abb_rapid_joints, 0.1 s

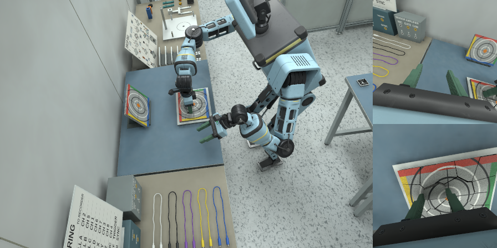R joints 117 2 -98 71 93 -83 77, 530 44 905, 0 0 -100, -13 -99 0, 52. L joints 43 33 4 134 31 -83 16, 536 327 1030, 89 -9 -46, -10 -99 0, 60. Torso joints 415. Base. Camera 630 1071 2158, -3 -59 -80, -96 26 -15
T_ROB_R: MoveAbsJ [116.6,1.6,-97.5,71.3,93.0,-83.1,76.7], vmax, fine, tool0;
T_ROB_R: g_MoveTo 52.4;
T_ROB_L: MoveAbsJ [42.9,33.1,4.2,134.0,30.7,-83.4,16.2], vmax, fine, tool0;
T_ROB_L: g_MoveTo 59.8;
Set_torso [415.1];
Set_base [0.0,0.0,0.0];

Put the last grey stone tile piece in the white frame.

T_ROB_R: MoveAbsJ [116.2,1.6,-97.7,71.3,92.7,-82.8,76.8], vmax, fine, tool0;
T_ROB_R: g_MoveTo 42.4;
Set_base [0.0,-0.1,0.0];
